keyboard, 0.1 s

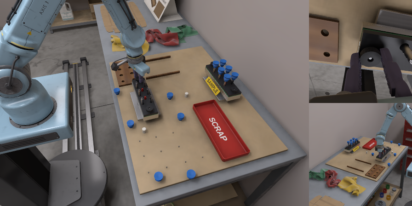R -91 590 722, 0 100 0, 63 0 -78, 27. Base. Camera 683, -1 73 69, 100 2 0

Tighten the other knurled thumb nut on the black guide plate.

> x6
